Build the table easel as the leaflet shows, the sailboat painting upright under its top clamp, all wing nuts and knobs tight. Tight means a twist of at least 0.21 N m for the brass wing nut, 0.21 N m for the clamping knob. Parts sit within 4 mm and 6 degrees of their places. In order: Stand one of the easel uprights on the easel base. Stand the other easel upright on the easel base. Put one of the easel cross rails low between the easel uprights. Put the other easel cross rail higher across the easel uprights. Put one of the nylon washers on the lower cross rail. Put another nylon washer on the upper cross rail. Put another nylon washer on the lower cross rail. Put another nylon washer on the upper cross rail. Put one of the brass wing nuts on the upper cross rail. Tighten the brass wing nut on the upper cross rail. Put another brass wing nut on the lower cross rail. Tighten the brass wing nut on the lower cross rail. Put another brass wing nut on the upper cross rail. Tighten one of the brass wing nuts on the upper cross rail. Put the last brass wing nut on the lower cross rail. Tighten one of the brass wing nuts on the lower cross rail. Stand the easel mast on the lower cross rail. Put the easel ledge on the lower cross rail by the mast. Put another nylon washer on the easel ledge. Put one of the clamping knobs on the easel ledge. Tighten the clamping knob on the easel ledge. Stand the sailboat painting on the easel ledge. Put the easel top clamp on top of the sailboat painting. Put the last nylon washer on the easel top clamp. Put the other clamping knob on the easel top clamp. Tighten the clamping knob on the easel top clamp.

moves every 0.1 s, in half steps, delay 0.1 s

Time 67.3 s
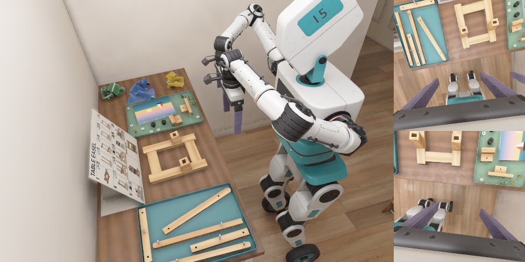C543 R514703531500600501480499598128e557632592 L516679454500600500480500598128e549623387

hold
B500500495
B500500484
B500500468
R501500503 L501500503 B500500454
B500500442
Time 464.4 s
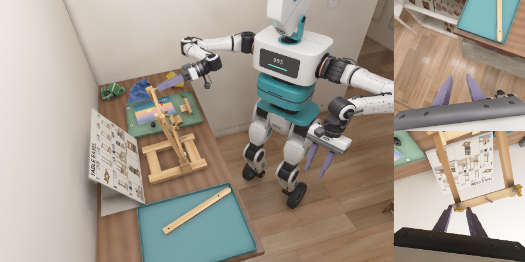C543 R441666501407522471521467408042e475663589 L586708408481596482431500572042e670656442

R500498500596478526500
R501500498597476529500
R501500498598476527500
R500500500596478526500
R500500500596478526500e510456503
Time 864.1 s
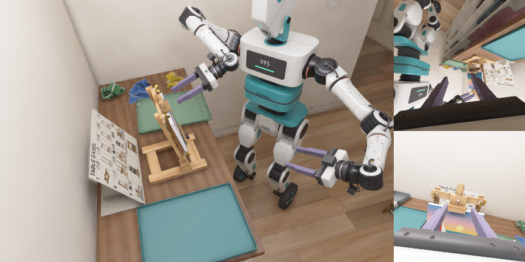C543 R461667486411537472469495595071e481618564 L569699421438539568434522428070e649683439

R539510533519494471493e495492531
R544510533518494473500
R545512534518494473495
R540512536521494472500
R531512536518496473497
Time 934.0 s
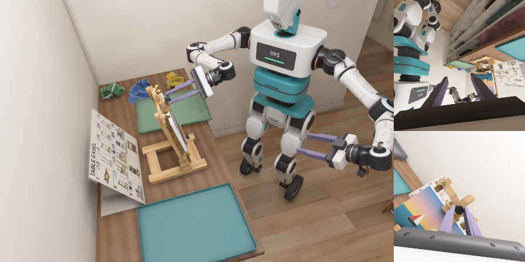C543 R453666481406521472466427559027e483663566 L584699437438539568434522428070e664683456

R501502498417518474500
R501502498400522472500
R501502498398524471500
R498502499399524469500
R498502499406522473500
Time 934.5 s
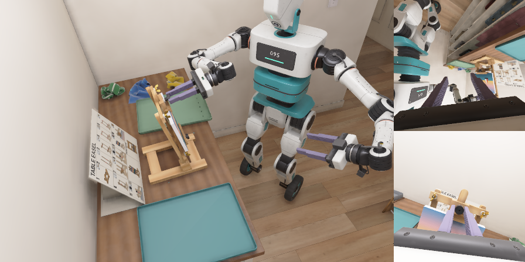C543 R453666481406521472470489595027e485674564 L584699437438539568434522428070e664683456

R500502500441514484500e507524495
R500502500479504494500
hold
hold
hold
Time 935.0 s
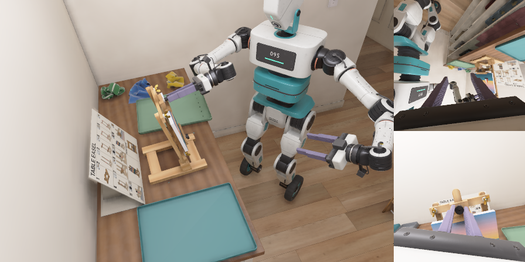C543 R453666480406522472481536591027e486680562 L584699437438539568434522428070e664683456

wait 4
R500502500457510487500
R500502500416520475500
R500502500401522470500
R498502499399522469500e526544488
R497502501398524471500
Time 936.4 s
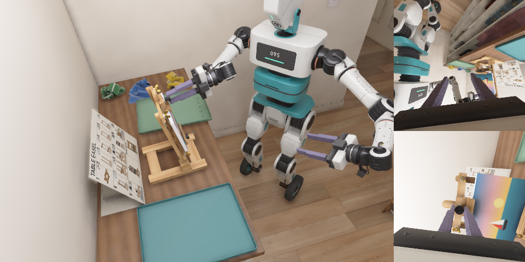C543 R453665480407522471522597503027e496695557 L584700437438539568434522428070e664683456

R497504501
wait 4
R497504501501500498516
hold
hold
hold
R499502502
hold
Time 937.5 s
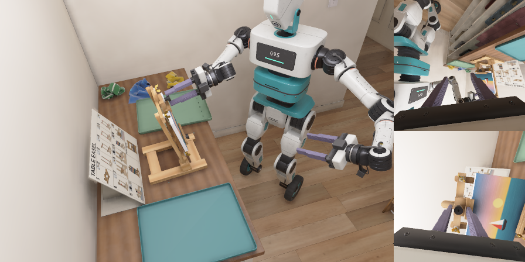C543 R453666480407523471523597503043e496695558 L583699437438539568434522428070e664683456

R500498500505500503500
R500498500538492510500
R500498500575482520500e473466513
R500498500594478527500
R500500500597478529500
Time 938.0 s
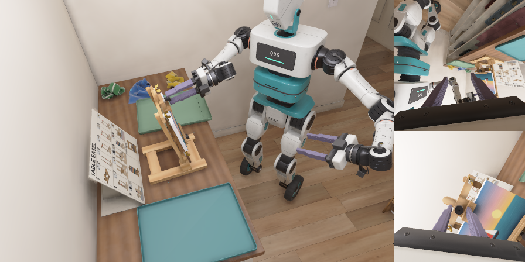C543 R453665480407523472510591541043e493691559 L584699437438539568434522428070e664683456

R500500500598476527500e474454516
R498500499596476526500
R497500501596478526500
R500502500598478527500e483452512
R500500500598478527500
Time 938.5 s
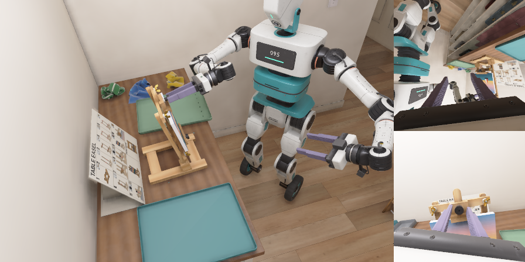C543 R453666480406522472477521595043e486680563 L583699437438539568434522428070e664682456

R500498500596478526500
R500500500596478526500e488448510
R501500498596476526500
R503500499598478527500
R502500501598478527500
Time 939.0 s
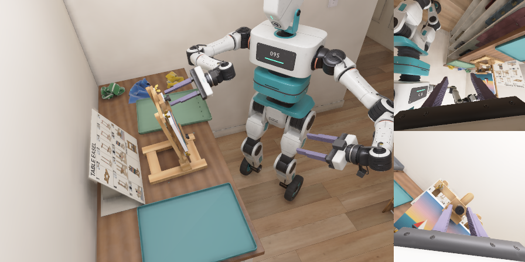C543 R453666481406521472465432565043e483666566 L583700437438539568434522428070e664683456

R500500500596478526500
R500500500596476526500e503450508
R501500498596476526500
R503500499596478526500
R503500499597478529500
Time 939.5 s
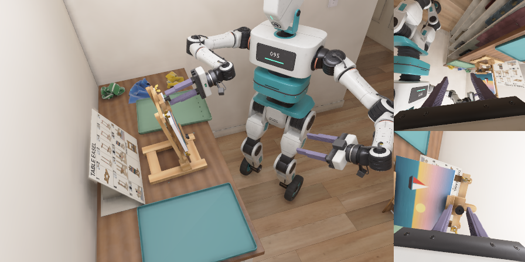C543 R453665481407521471485404478043e483653568 L584699437438539568434522428070e664683456

R501502498597476529500e510454503
R500502500596476526500
R499500502596478526500
R498500499598478527500
R498500499598478527500
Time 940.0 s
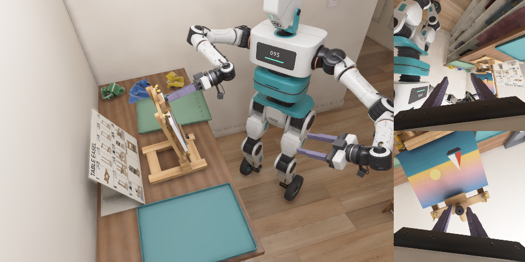C543 R453665481407521471519460410043e486642568 L584699437438539568434522428070e664683456

R501500498596478526500e522458500
R502500501596476526500
R502498501598476527500
R500500500598478527500
R500500500596478528500
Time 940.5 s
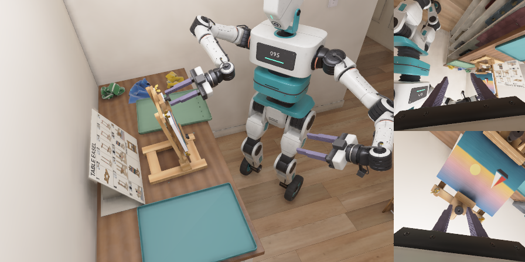C543 R453665480407523471537552423043e492631568 L584699437438539568434522428070e664683456

R503500499596476526500
R502500501598476527500
R499500502594478527500e529468497
R499500502561486517500
hold
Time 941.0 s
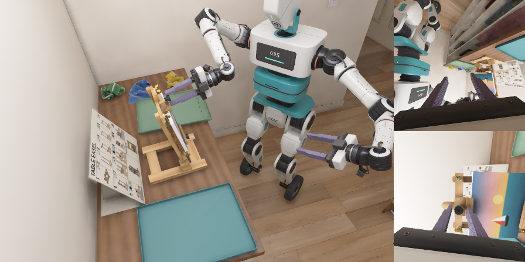C543 R453665480407522471523597500043e499623568 L583699437438539568434522428070e664683456

hold
R500500500500500500497
hold
hold
hold
R500500500500500500497
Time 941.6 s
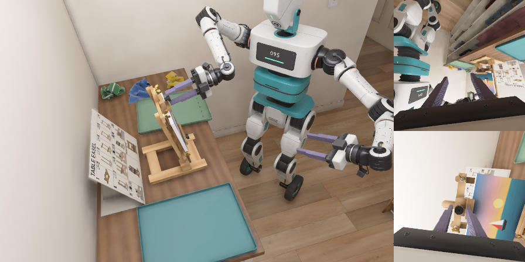C543 R453665480407523471522597504040e500622568 L584699437438539568434522428070e664683456

hold
R500500500500500500497
hold
R500500500498500499497
hold
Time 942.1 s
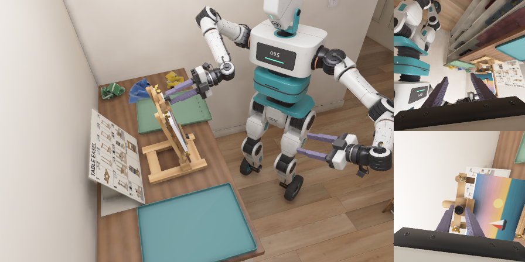C543 R453665480407523471522597504034e500622568 L584699437438539568434522428070e664683456

R500500500500500500497
hold
R500502500500500500497
hold
hold
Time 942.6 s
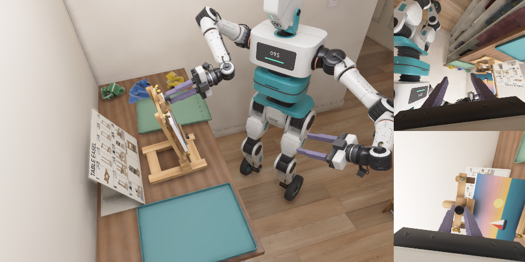C543 R453665480407522471522597504027e500622568 L584699437438539568434522428070e664683456

hold
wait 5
R500502500465508489500
R501502498429518477500
R499502497414520475500
R498502499412520474500
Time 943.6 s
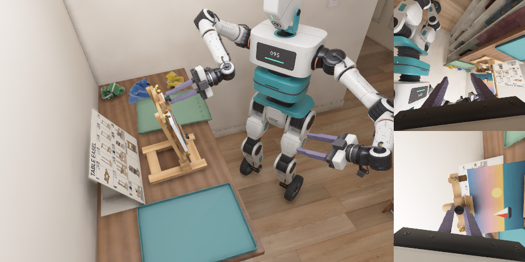C543 R453665480407523472531590469027e497624568 L584699437438539568434522428070e664683456

R501502498412520474500
R501502498412520474500e482526500
R500502500412520474500
R500502500420518477500
R498502499449512485500
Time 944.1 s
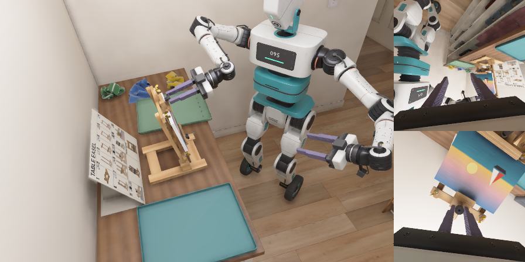C543 R453665480407522471535529411027e492632568 L584699437438539568434522428070e664683456

hold
hold
hold
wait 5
R500504500457510487500
R500504500416520475500
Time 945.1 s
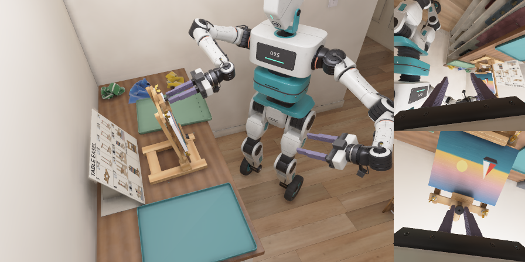C543 R453665480407522471532510406027e490635568 L584699437438539568434522428070e664683456

R498504499401524470500
R498504499399524469500e484538501
R498504499399524469500
R498504499404522472500
R498504499439514483500
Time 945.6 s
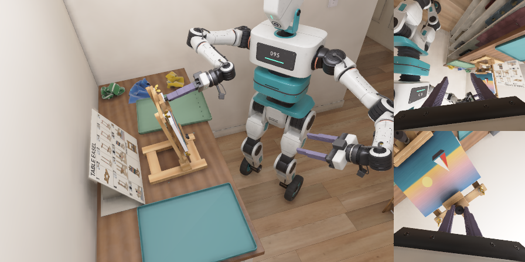C543 R453665481407521471503424435027e486645568 L584699437438539568434522428070e664683456

hold
hold
R498504499501500498500
hold
hold
R500504500
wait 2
R500504500458510485500
R500502500416520475500
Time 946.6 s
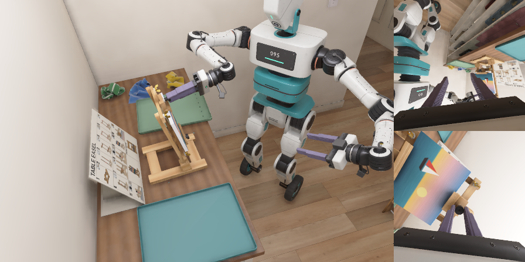C543 R453665481407521471497414450027e485649568 L584699437438539568434522428070e664683456

R500502500401522470500e493542496
R500502500399524469500
R500502500397524468500
R500502500404522472500
R500502500441514484500e500524496
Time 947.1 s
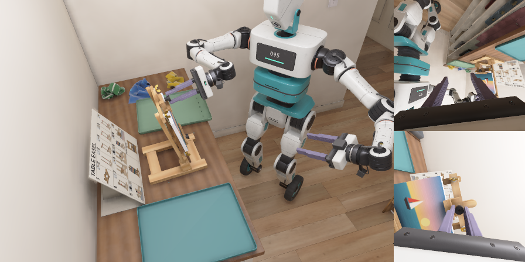C543 R453665481406521472469412536027e483660566 L584699437438539568434522428070e664683456

R500502500479506494500
hold
hold
R498502499501500498500
hold
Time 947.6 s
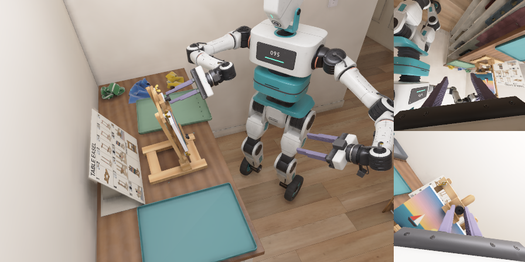C543 R453665481406520472466427559027e483663566 L584699437438539568434522428070e664682456

hold
R500502500
hold
R500502500496500498500
R500502500463508488500
R500502500422518476500
R500502500403522471500
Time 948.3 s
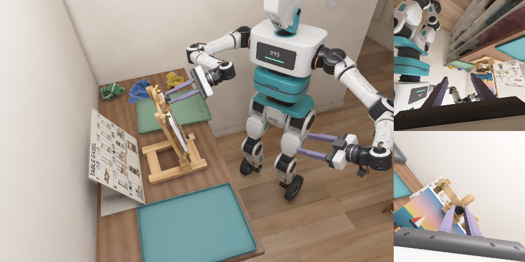C543 R453665481406521472465435568027e483665566 L584699437438539568434522428070e664682456

R500502500399524469500e510546489
R500502500399524469500
R500502500403522471500
R500502500436516481500
R500502500475506492500
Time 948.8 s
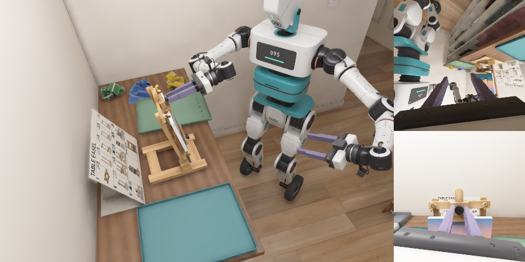C543 R453666480407522472478525594027e486678563 L584699437438539568434522428070e664682456

hold
hold
R498502499500500500500
hold
hold
hold
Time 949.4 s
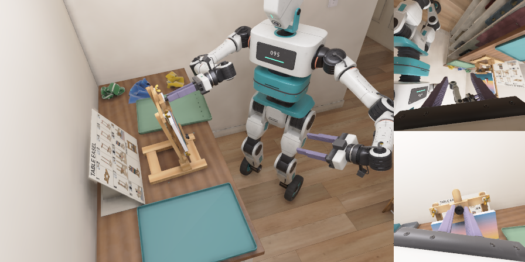C543 R453665480406522472481536591027e487680562 L584699437438539568434522428070e664682456

hold
R500502500459510488500e505514494
R500502500416520475500
R498500499399522469500
R498500499399524469500e528542485
R500500500398524471500
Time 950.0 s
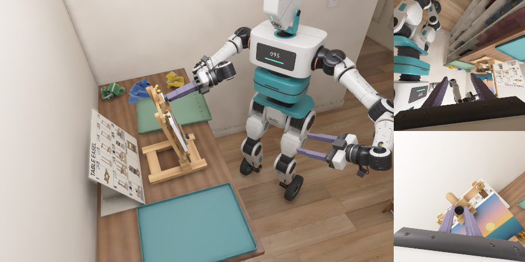C543 R453665480407523472503583556027e490687560 L584699437438539568434522428070e664683456

R500500500404522474500
R500500500441514484500e518522491
R500500500479506494500
hold
hold
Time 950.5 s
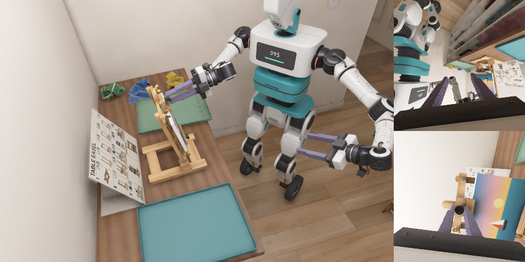C543 R453665480407523472522597503027e495694558 L584699437438539568434522428070e664683456

hold
hold
hold
hold
hold
R500500500500500500516
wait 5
R500500500506498501500
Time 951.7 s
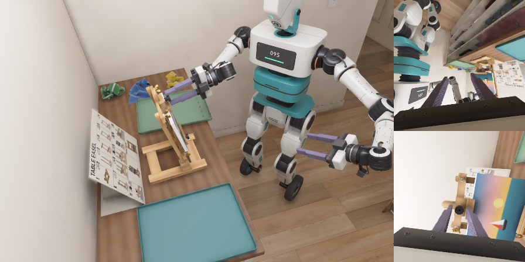C543 R453665480407523472522597503043e496694558 L583699437438539568434522428070e664683456

R500500500538490510500
R500500500574482522500
R499500502592480526500e470458514
R497500501596478526500
R498500499596478526500
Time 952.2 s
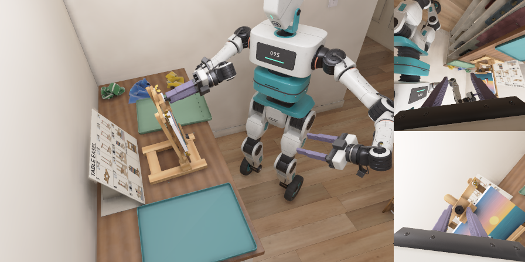C543 R453665480407522472503583556043e491689560 L584699437438539568434522428070e664683456

R500502500596478526500e478454513
R500500500596478526500
R499500502596476526500
R500500500596476526500
R500500500596478526500e487450512
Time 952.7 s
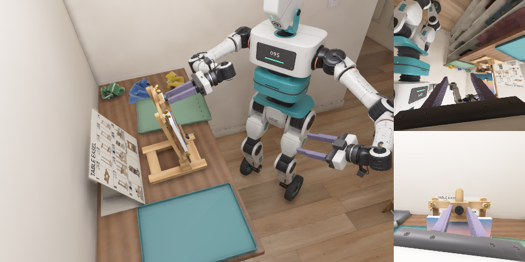C543 R453666481406522472472503596043e485677563 L584699437438539568434522428070e664683456

R500500500596478528500
R498500499596478526500
R501500498596478526500e496452507
R500500500596478526500
R502500501596476526500
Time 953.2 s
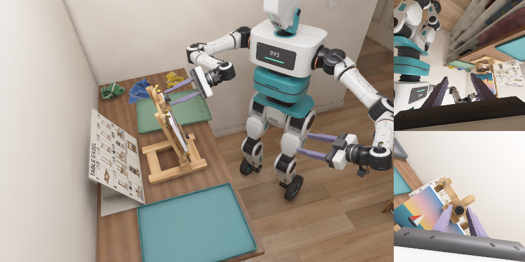C543 R453665481406521472467421552043e483664566 L584699437438539568434522428070e664683456

R500502500596476526500
R501500498596478528500e506450505
R500500500596478528500
R500498500596478526500
R500500500596478526500
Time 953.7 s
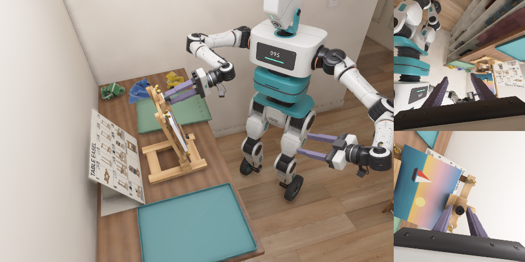C543 R453665481407521471491408462043e484651568 L584700437438539568434522428070e664683456

R500500500596478526500
R502500501596478526500e516454504
R502500501596476526500
R500500500596476526500
R500500500596478528500
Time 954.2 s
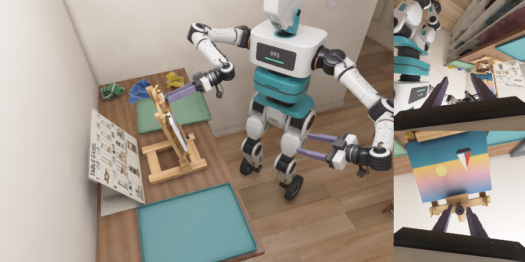C543 R453665481407522470524475406043e487640568 L584699437438539568434522428070e664683456

R501500498596478528500
R501500498598478527500
R500500500598476527500e525460499
R499500502596476526500
R502498501590478525500
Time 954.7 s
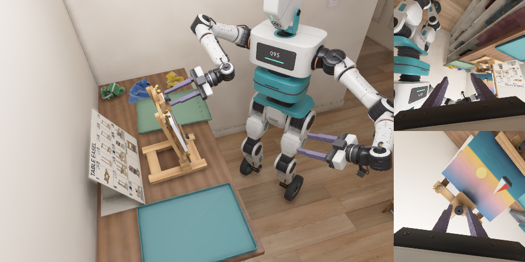C543 R453665480407522471536565433043e493630568 L584699437438539568434522428070e664683456

R500500500559486516500
R501500498524496505500
R500500500504500500500
R500500500498500499497
hold
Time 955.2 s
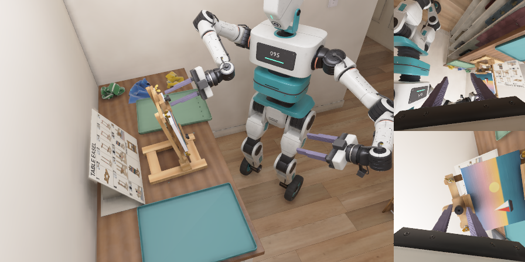C543 R453665480407523471533587464043e496626568 L584699437438539568434522428070e664683456

hold
R500500500500500500497
hold
R500500500500500500497
hold
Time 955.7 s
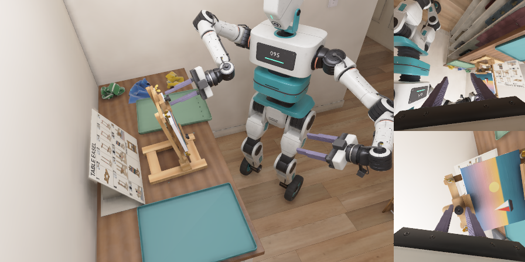C543 R453665480407523471533587463034e496626568 L584699437438539568434522428070e664683456

R500500500500500500497
hold
R500500500500500500497
hold
R500500500500500500497
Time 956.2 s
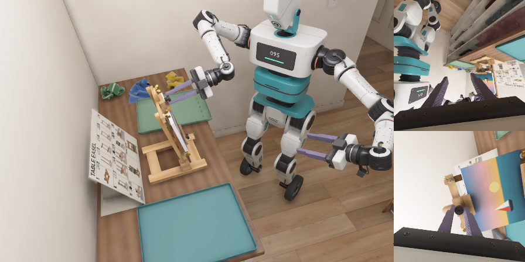C543 R453665480407523471533587463028e496626568 L584699437438539568434522428070e664683456

hold
R500502500500500500497
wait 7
R500502500465508489500
R500502500428516479500
R498502499414520475500
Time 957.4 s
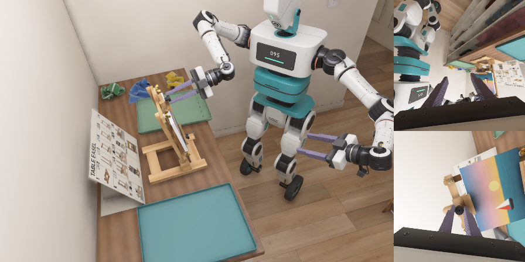C543 R453665480407523471534582454026e495627568 L584699437438539568434522428070e664683456

R498502499419520475500
R498500499447512485500
R498500499480504495508
hold
hold
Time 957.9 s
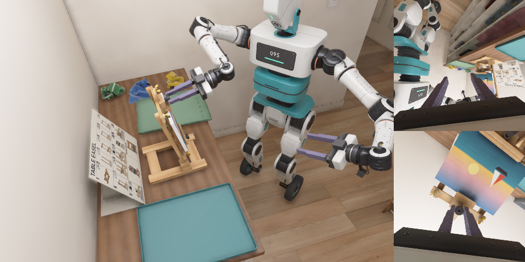C543 R453665480407522471536539415027e491632568 L583699437438539568434522428070e664683456

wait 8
R500500500498500499504
Re505494498
hold
hold
R503500499496502500500
